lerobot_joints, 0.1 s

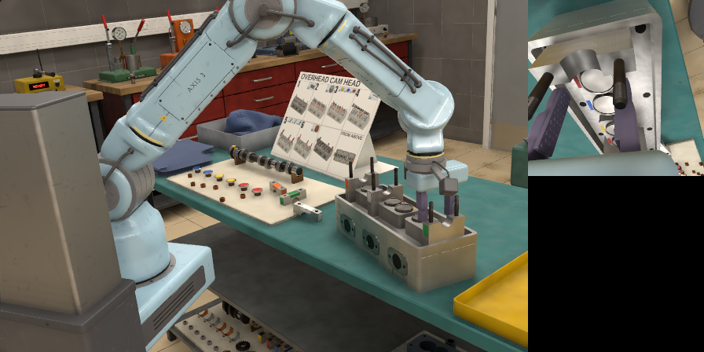R joints 77 41 13 94 -27 54 -116, 259 -514 128, 0 -1 -100, -68 73 0, 46. Torso joints 505. Base. Camera -688 -627 535, 87 39 -32, 38 -92 -9
{"j1.pos": 77.3, "j2.pos": 41.1, "j3.pos": 13.1, "j4.pos": 94.1, "j5.pos": -26.6, "j6.pos": 53.6, "j7.pos": -115.8, "grip.pos": 64, "t1.pos": 504.7, "forward.pos": 0.0, "left.pos": 0.0, "turn_left.pos": 0.0}

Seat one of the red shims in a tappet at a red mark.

{"j1.pos": 77.6, "j2.pos": 38.6, "j3.pos": 13.6, "j4.pos": 93.0, "j5.pos": -26.9, "j6.pos": 57.9, "j7.pos": -117.8, "grip.pos": 57, "t1.pos": 504.7, "forward.pos": -0.1, "left.pos": -0.1, "turn_left.pos": 0.0}
